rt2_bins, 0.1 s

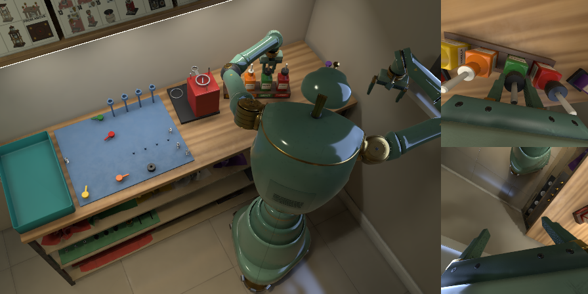R 397 -261 1186, 0 0 -100, 0 100 0, 110. L 575 265 966, 0 0 -100, 39 -92 0, 38. Base. Camera -905 76 2451, 53 15 -83, 33 -94 4

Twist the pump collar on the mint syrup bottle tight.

0 128 128 128 128 128 128 0 128 128 128 128 128 87 182 128 128 128
